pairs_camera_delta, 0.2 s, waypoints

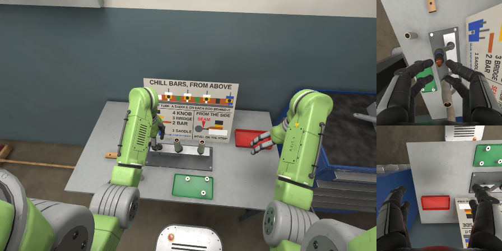R 326 92 669, 0 57 82, -100 -7 5, 126, tips 18 -74 147, 18 74 147, -18 74 147, -18 -74 147. L -141 64 758, 0 58 82, 30 -78 55, 23, tips 18 20 147, 18 -20 147, -18 -20 146, -18 20 147. Base. Head 5 55. Camera 1644, 0 -57 -82

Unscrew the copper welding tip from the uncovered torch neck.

R: position x=+0 y=+0 z=+0 | L: position x=-1 y=+3 z=-2 rotation rx=-0.1 ry=+5.4 rz=+7.8 grip=+1 thumb thumb_x=+0 thumb_y=+0 thumb_z=+0 index index_x=+0 index_y=+0 index_z=+0 middle middle_x=+0 middle_y=+0 middle_z=+0 ring ring_x=+0 ring_y=-1 ring_z=-1 | base forward=+0 left=+0 turn_left=+0.0 | head pan=+0.1 tilt=+0.0
